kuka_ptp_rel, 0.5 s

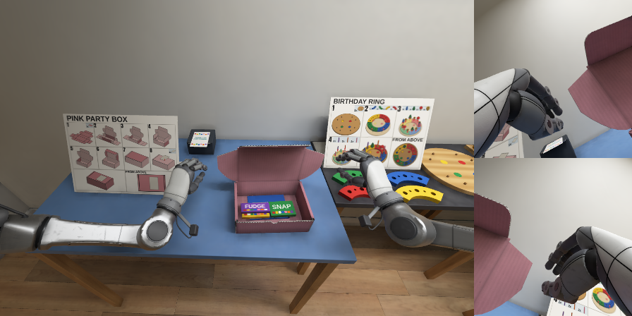R joints 30 83 -70 112 -73 -52 160, 600 -331 990, 82 29 -49, 52 -4 85, 19, tips 16 33 134, 25 68 135, 7 68 136, -11 69 132. L joints 47 56 -90 114 -61 -68 130, 603 116 958, 82 -32 -47, -47 7 -88, 4, tips 17 -40 134, 25 -61 136, 7 -61 136, -11 -61 132. Torso joints 722. Base. Head 0 41. Camera 138 -1 1428, 75 0 -66, 0 -100 0

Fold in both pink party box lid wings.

R: PTP_REL {A1 2.37, A2 -7.64, A3 0.42, A4 -9.01, A5 -1.94, A6 3.01, A7 1.92}
R: GRIP(19.4)
L: PTP_REL {A1 2.68, A2 -3.10, A3 0.85, A4 -5.15, A5 2.41, A6 2.37, A7 1.06}
L: GRIP(4.7)
SET_torso({t1 -1.8})
